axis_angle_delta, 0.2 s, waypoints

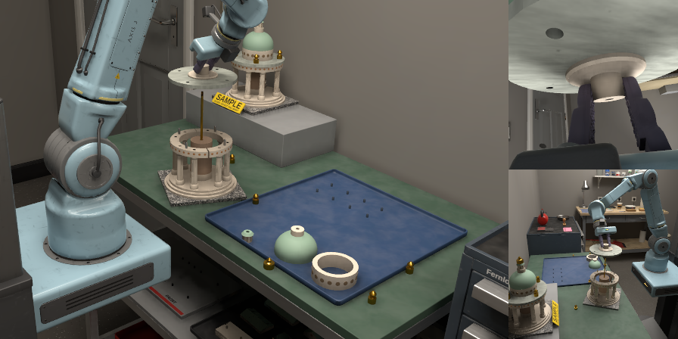R 478 172 318, -6 58 -81, -99 -10 0, 26. Camera -429 -1001 729, 61 67 -42, 75 -66 5

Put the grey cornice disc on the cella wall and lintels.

position: 0.0 -0.1 -1.9; gripper: 0.0
